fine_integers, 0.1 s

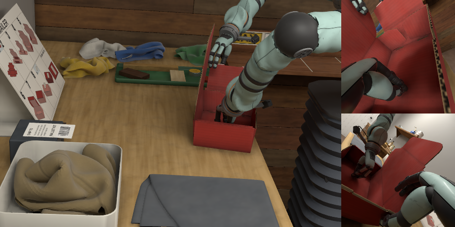R 447 -165 137, 21 37 -90, 43 79 43, 53, tips 13 6 105, 18 72 105, 4 71 105. L 425 35 13, -8 -14 -99, -45 89 -9, 0, tips 11 -41 102, 17 -38 104, 3 -39 102. Base. Camera 615 1386 645, -2 -92 -40, -100 -1 7
44701,-16512,13733,7337,28687,6448,5260,1323,629,10451,1825,7156,10524,376,7144,10502,42520,3489,1306,6873,-29509,1846,0,1123,-4124,10201,1746,-3783,10395,316,-3856,10220,0,0,0

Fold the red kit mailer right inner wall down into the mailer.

44855,-16072,13762,7402,28831,6280,5088,1360,733,10452,1822,7173,10524,318,7118,10556,42435,3597,764,6896,-29427,1833,0,1676,-6257,8900,1563,-2188,9499,432,-3188,9952,-4,6,1
